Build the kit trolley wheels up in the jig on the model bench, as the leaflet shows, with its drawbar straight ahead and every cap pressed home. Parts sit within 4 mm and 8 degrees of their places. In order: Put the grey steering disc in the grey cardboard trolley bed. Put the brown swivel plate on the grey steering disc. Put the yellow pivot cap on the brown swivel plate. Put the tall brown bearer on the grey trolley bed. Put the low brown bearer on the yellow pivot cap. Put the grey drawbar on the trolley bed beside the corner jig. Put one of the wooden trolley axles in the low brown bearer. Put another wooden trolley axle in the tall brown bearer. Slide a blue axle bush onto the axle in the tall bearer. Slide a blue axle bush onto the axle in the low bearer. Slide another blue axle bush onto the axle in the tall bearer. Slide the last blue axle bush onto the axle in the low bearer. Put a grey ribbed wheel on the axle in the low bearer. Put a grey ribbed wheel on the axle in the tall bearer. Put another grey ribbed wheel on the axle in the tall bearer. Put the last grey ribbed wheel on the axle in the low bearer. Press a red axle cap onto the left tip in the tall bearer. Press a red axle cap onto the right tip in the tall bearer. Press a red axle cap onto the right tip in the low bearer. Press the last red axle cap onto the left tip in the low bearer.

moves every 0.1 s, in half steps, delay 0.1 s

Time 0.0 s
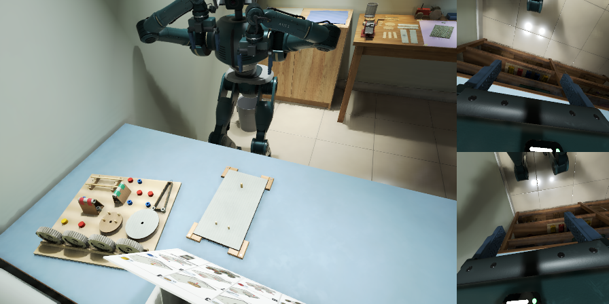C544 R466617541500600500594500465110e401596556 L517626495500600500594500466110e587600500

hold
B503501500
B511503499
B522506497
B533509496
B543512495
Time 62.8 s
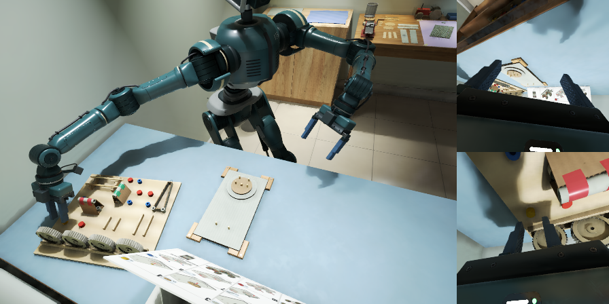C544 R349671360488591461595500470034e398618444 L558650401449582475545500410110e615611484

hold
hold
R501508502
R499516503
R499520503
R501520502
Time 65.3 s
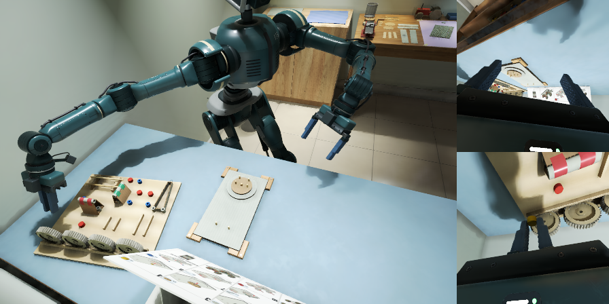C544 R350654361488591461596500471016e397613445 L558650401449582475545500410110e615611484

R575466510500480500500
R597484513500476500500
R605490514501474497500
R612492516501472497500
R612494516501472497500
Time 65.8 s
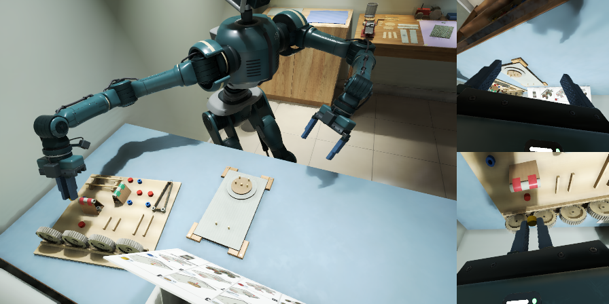C544 R374647364496591459600500492016e394616457 L558650401449582475545500410110e615611484

R611494517501472497500
R611494517501472497500
R609494518499472498500e500512513
R611494517499472498500
R611496517502470499500
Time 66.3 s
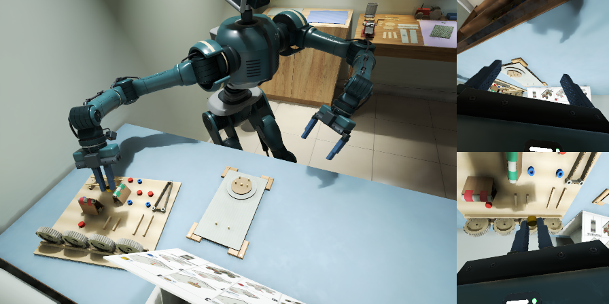C544 R403645369506591459599500516016e394618462 L558650401449582475545500410110e615612484

R612502516502470499500e500504494
R611508517501468497500
R609512518501466497500
R609512519499466498500
R609514519499466498500e503502478
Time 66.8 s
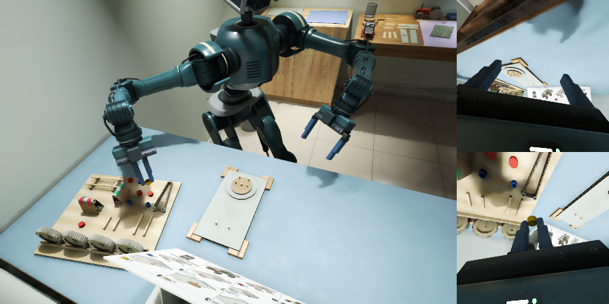C544 R431647373518591464590500544016e394618460 L558650401449582475545500410110e615612484

R607514518500466500500
R607514518500466500500
R607514518499466498500
R607514518501466497500e511492450
R607514518502466499500
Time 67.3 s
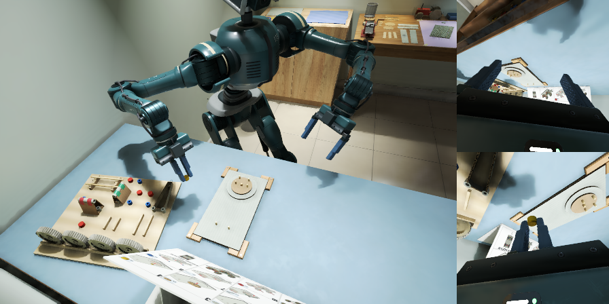C544 R460651378529591471572500569016e396616449 L558650401449582475545500410110e615612484

R607514518500466500500
R607516520499466498500
R603516519499466498500
R597522519499470498500
R585530517500474500500
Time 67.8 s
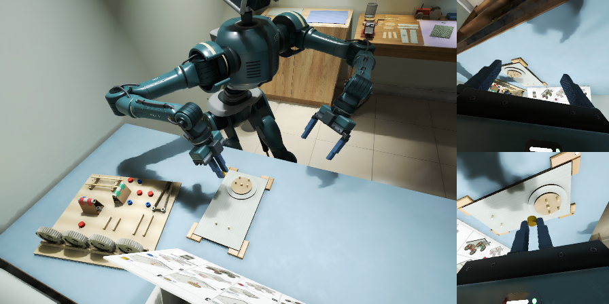C544 R487655383536591481548500588016e403610432 L558650401449582475545500410110e615612484

R559546513500482500500
R530556507
R510552505
R505536503
R503518501
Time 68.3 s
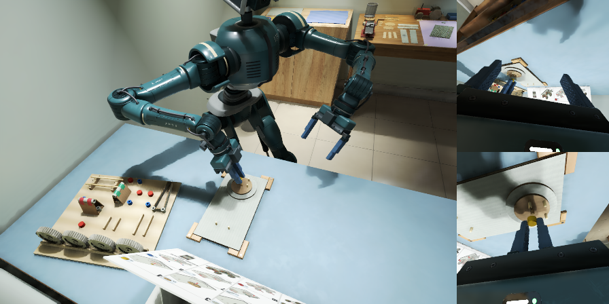C544 R496667386538591484541500591016e407609425 L558650401449582475545500410110e615612484

hold
hold
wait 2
R502500499
hold
R504502499
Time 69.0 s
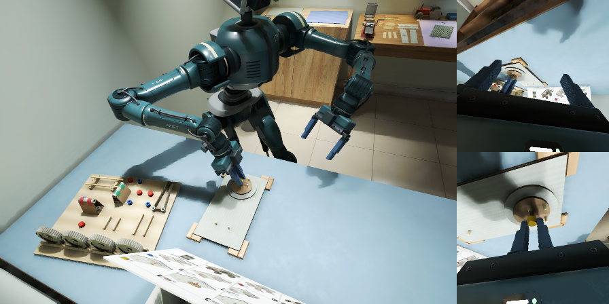C544 R496668386537591484541500591016e407609424 L558650401449582475545500410110e615612484

R504504499
R504504499
R502504499
R500504500
R500506500
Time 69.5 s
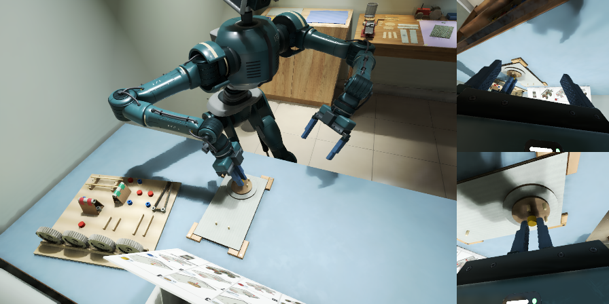C544 R497669385537591484541500591016e408609424 L558650401449582475545500410110e615612484

R500506500
R500506500
R500506500
R500506500
R500506500
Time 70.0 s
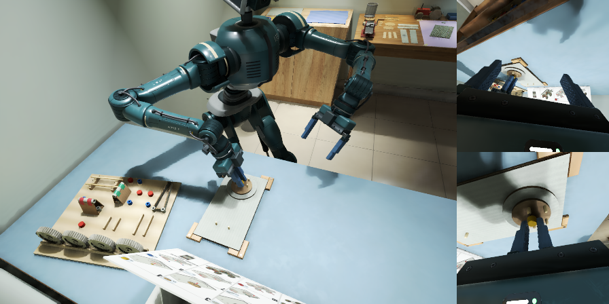C544 R497671385537591484541500591016e408609423 L558650401449582475545500410110e615612484

R500506500
hold
R500502500
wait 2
R500504500
R500508500
R500514500
